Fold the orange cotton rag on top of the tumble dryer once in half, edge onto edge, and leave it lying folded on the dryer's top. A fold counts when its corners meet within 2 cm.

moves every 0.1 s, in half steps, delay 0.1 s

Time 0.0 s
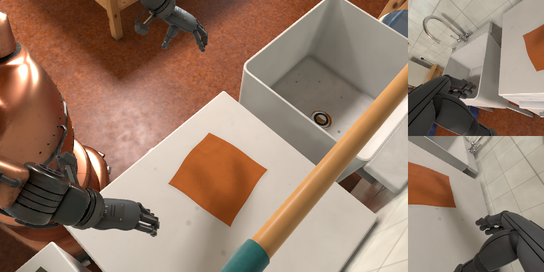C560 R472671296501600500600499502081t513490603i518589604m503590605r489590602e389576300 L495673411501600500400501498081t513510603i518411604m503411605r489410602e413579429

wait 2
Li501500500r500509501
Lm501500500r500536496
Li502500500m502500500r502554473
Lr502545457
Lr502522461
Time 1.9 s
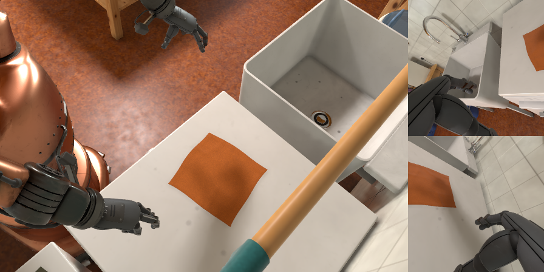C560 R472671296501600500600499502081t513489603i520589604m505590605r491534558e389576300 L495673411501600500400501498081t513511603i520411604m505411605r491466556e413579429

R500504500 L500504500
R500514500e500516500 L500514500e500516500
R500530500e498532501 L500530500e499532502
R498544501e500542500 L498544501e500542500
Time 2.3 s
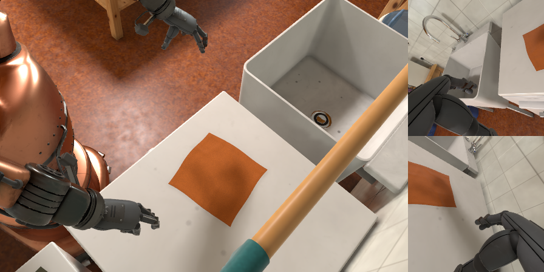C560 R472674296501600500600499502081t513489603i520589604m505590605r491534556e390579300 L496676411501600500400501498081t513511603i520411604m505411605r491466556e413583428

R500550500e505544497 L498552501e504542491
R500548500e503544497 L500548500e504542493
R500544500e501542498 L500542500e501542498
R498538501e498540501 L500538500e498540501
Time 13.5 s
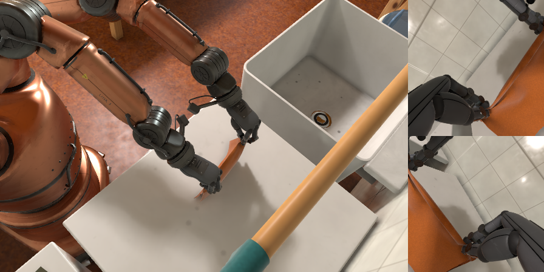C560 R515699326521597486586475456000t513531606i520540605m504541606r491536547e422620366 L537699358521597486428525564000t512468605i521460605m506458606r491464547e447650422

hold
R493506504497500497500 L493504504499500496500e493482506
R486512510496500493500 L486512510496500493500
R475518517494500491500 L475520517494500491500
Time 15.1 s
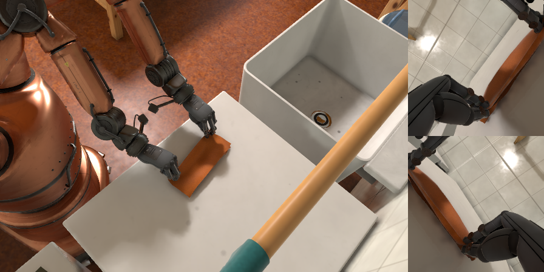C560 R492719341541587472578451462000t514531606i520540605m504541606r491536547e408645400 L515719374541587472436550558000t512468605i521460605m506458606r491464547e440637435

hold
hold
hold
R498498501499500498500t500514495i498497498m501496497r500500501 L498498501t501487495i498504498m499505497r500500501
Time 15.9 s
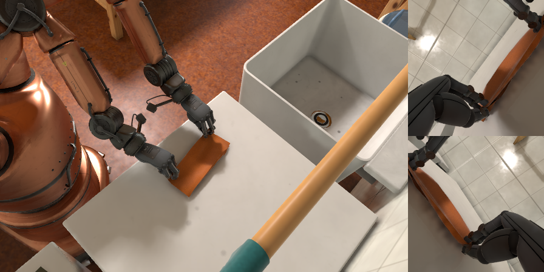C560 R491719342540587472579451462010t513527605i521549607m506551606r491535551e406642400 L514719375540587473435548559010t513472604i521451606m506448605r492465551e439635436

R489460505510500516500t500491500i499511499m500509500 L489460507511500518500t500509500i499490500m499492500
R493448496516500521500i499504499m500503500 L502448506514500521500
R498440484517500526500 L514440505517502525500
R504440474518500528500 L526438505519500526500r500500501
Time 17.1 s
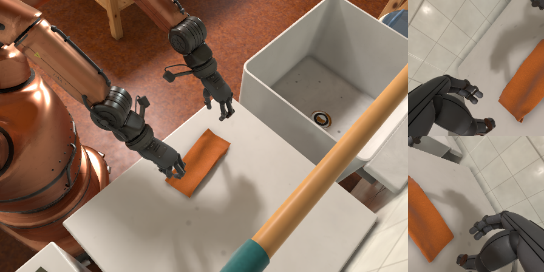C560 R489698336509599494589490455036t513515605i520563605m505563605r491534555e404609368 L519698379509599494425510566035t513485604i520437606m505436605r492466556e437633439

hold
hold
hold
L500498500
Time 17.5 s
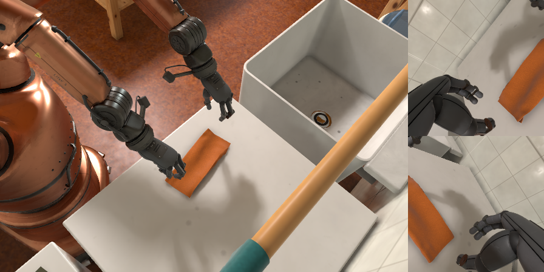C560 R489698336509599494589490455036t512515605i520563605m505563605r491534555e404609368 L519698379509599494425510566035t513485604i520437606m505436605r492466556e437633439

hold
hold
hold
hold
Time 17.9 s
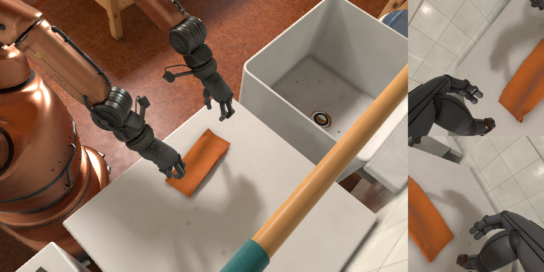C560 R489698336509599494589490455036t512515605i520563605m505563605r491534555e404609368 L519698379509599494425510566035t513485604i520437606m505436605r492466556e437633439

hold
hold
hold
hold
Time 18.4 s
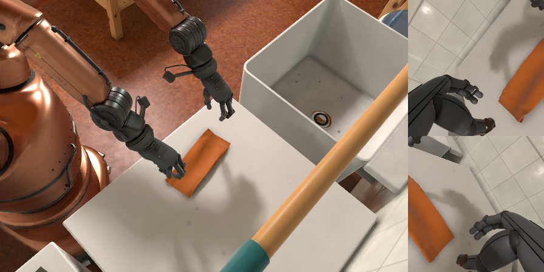C560 R489698336509599494589490455036t513515605i520563605m505563605r491534555e404609368 L519698379509599494425510566035t513485604i520437606m505436605r492466556e437633439

done
